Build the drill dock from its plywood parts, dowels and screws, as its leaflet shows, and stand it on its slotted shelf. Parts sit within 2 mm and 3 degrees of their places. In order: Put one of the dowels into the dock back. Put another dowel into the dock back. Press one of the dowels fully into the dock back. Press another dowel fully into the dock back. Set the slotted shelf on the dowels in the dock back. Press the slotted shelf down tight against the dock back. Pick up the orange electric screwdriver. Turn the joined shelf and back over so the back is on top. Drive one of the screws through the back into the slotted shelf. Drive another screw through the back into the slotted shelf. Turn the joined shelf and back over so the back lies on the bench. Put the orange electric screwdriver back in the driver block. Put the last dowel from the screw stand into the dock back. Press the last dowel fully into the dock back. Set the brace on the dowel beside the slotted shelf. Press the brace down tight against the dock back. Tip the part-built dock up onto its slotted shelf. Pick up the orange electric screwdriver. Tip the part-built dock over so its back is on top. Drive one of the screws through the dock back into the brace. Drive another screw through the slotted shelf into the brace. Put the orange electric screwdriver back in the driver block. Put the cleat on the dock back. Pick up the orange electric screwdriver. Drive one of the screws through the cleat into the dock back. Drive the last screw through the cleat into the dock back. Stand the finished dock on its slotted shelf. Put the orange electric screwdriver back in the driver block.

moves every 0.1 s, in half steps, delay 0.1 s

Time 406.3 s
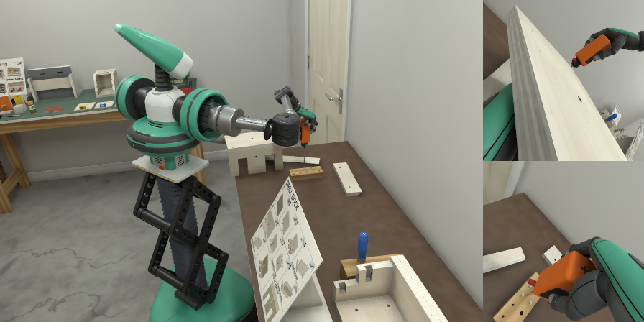C528 R555679652499600501594501534036t515523624i524573625m507574626r490543556l478541551e526633557 L498712676509491401400502491013t514470624i518442625m504442625r486442622l473443609e399686692

hold
hold
hold
R500502500503500499500
R503508499
R503510497504500500500
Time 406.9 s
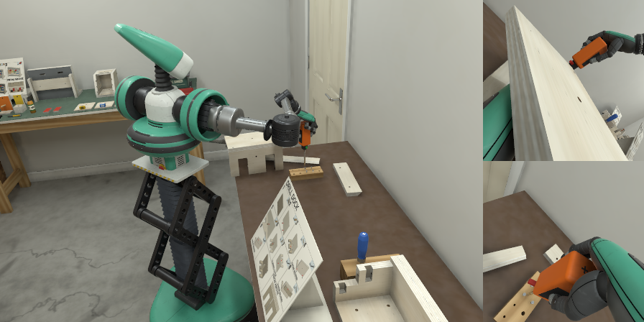C528 R555683652499600502594500534036t515523624i524573625m507574626r490543556l478541551e525634557 L498712676510491401400502490013t514470624i518442625m504442625r486442622l473443609e399686692

R503508497 Lr501505498l499502499
hold
hold
hold
R499500497
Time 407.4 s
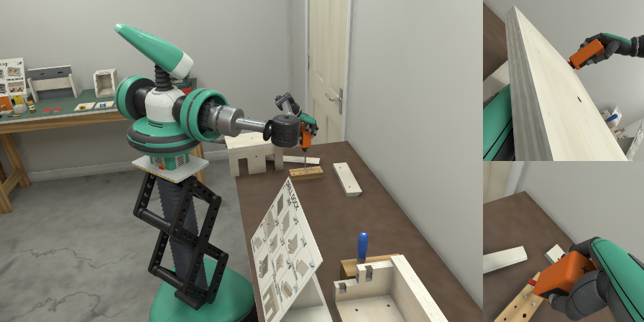C528 R556685652499600504594500534036t515523624i524573625m507574626r490543556l478541551e525634556 L498712676510491401400502490013t514470624i518442625m504442625r487442622l472443608e399686692

R499506497
R499508497
R498508499
hold
hold
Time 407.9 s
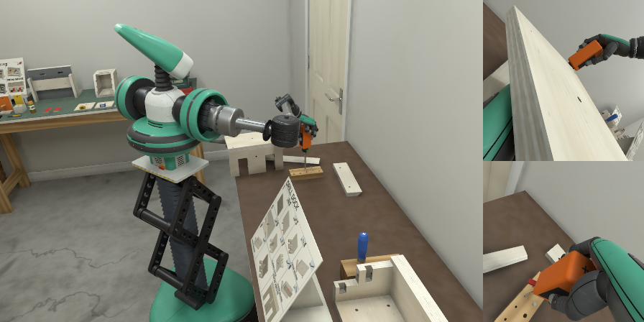C528 R556686652499600504594499534036t515523624i524573625m507574626r490543556l478541551e525634556 L498712676510491401400502490013t514470624i518442625m504442625r487442622l472443608e399686692

hold
R501504498
hold
hold
R497504497
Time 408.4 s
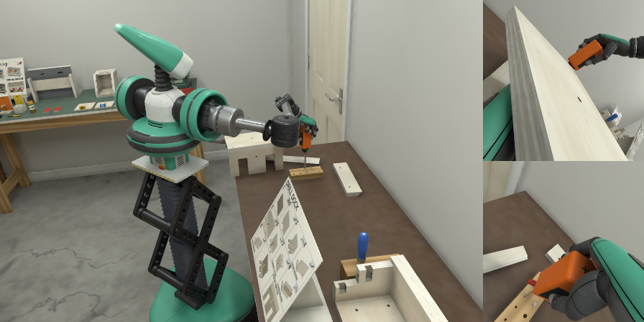C528 R556686652499600504594499534036t515523624i524573625m507574626r490543556l478541551e525634556 L498712676509491401400502490013t514470624i518442625m504442625r487442622l472443608e399686692

R499504497 Lt508463483i502518493l501502500
hold
hold
hold
Lt507462482i498517493l500503499
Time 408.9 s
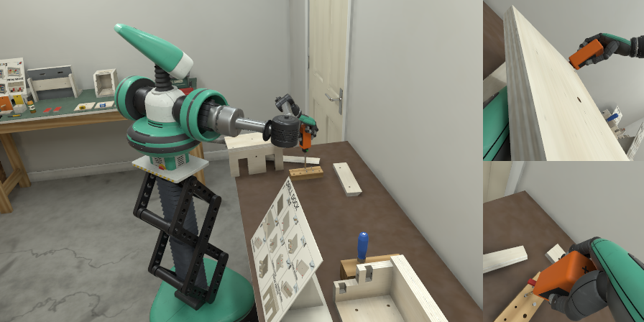C528 R556686652499600504594499534036t515523624i524573625m507574626r490543556l478541551e525634555 L498712676509492401400502490013t515470624i522442626m504442625r487442622l473443609e399686692

R498504499
hold
R498494499 L500496500
R498480499
R500464500
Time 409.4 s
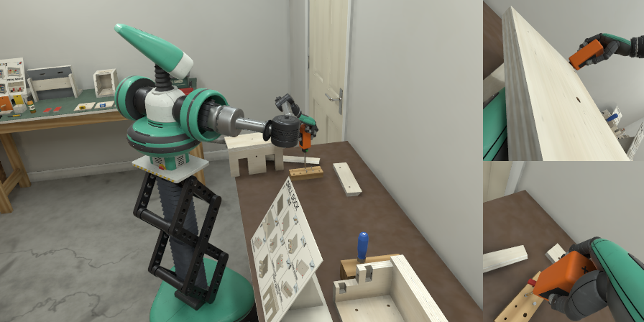C528 R556686652499600504594500534036t515523624i524573625m507574626r490543556l478541551e525634556 L499712676509491401400502490013t515470624i522442626m504442625r487442622l473443609e399686692

R500450500
R498450499
R498456499
R498470499 Ll502503499
R498484499
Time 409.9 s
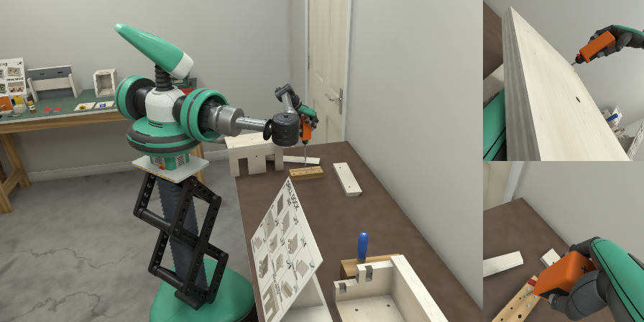C528 R556675652499600504594500534036t515523624i524573625m507574626r490543556l478541551e525632556 L499712676509491401400502490013t515470624i522442626m504442625r487442622l473443609e399686692

hold
hold
hold
L499496497504500502500
L499494493506500501500
L499494493508500501500
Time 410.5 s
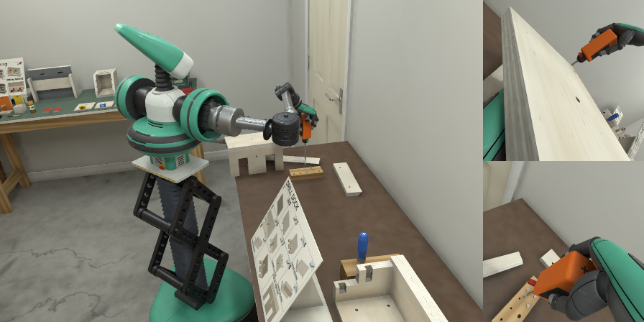C528 R556674652499600504594500534036t515523624i524573625m507574626r490543556l478541551e525632556 L499712675509493401400502490013t515470624i522442626m504442625r487442622l473443609e399686692

L499494493508500501500
L499496493508500501500
L501496494508500501500
L500494496
L500494496505500502500
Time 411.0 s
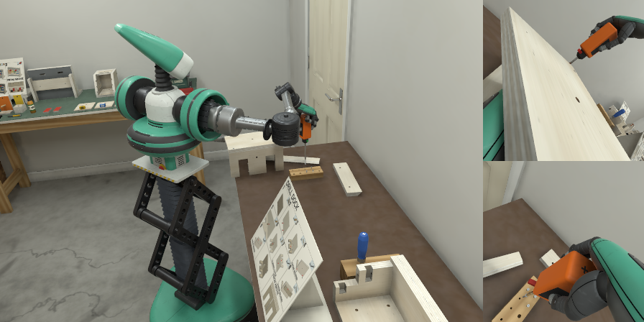C528 R556674652499600504594500534036t515523624i524573625m507574626r490543556l478541551e525632556 L499711674510499400400502490013t515470624i522442626m504442625r487442622l473443609e396687693

L500496496
hold
hold
R491480511500498500500
R480460524
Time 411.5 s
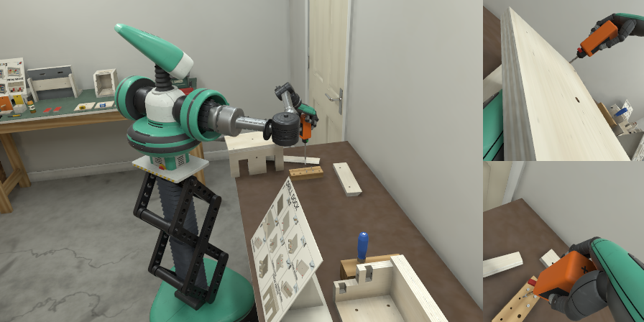C528 R556674652499600504594500534036t515523624i524573625m507574626r490543556l478541551e525632556 L499711673510501400400502490013t515470624i522442626m504442625r487442622l473443609e395687693

R468440536500496500500
R457428546500494500500
R445422552500492500500
R437424551500492500500
R428430546500494500500
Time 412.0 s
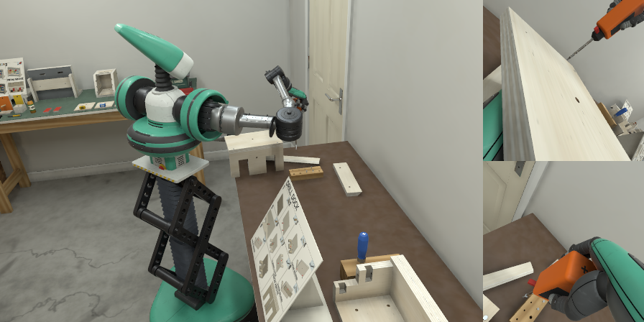C528 R545657663499600504592500539036t515523624i524573625m507574626r490543556l478541551e529633567 L499711673510501400400502490013t515470624i522442626m504442625r487442622l473443609e395687693

R419436542500494500500
R410444538500492500500
R403452535500492500500e505468566
R401458534499492502500e500448562
R401460534499492502500e495438564
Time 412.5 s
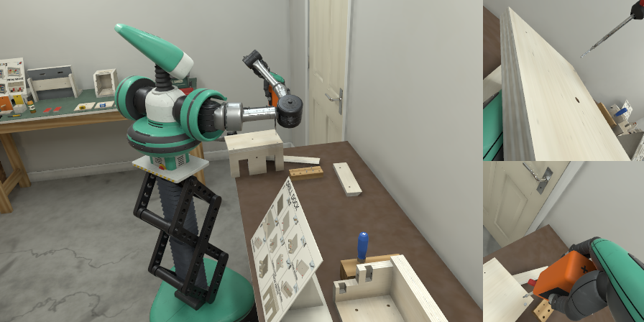C528 R521642674499600503589500545036t515523624i524573625m507574626r490543556l478541551e532629587 L499711673510501400400502490013t515470624i522442626m504442625r487442622l473443609e395687693

R401466538500492500500e487430562 Lm501512494r501506498
R406478538500494500500t502534487i497480494m500484495e482428560 L498498499
R428504533500496500500e484444541
R452536522499496502500e487466523
R476544509e497492507
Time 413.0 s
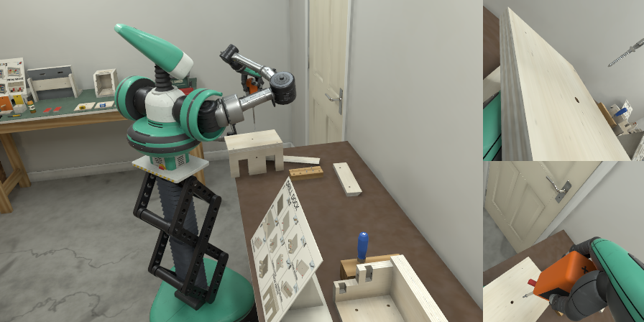C528 R498640683499600502587500550036t514523624i522573625m507574626r490543556l478541551e528612602 L499711673510501400400502490013t515470624i522442626m504442625r487442622l473443609e395687693

R491534500
R499520497
hold
hold
hold
hold
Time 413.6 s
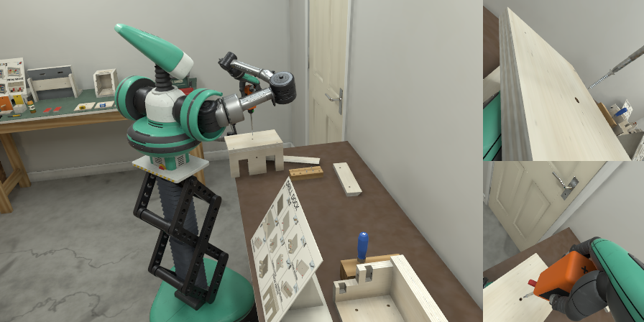C528 R497646684498600502586501551036t514523624i522573625m507574626r490543556l478541551e528612603 L499711673510501400400502490013t515470624i522442626m504442625r487442622l473444609e395687693

R496504498
R496512500t505534487i499481495 Lm500511494r501507497l502503499
R496514500
R497510501498500499500
R498504499
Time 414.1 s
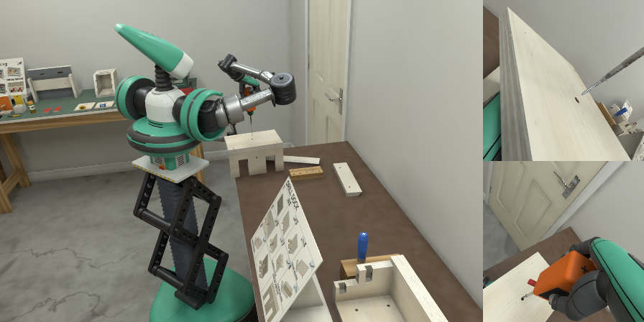C528 R496649684498600502586501551036t515523624i523573625m508574626r490543556l478541551e528613604 L499711673510501400400502490013t515470624i522442626m504442625r487442622l474444609e395687693

Ll501502499
hold
R498496499
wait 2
R499500497
R497506497
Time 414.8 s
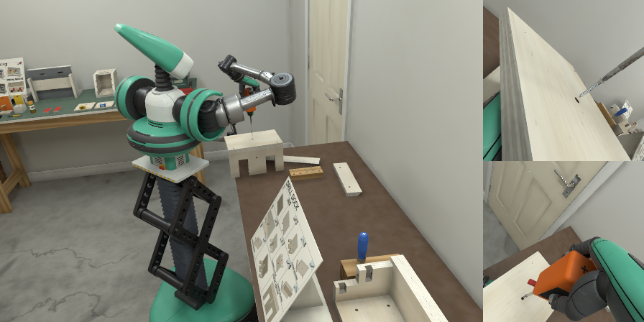C528 R496650684498600501586501551036t515523624i523573625m508574626r490543556l478541551e528613604 L499711673510501400400502490013t515470624i522442626m504442625r487442622l474443608e395687693

R497508497
R499508497
R499508497 Ll500501499
R496506498
R498502499
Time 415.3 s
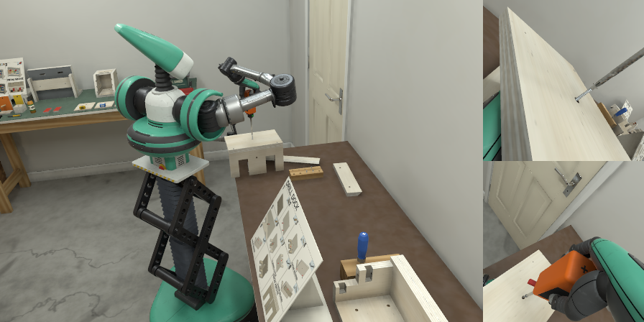C528 R496652684498600501586501551036t515523624i523573625m508574626r490543556l478541551e529614604 L499711673510501400400502490013t515470624i522442626m504442625r487442622l474443608e395687693

R498498499
hold
hold
hold
hold
hold
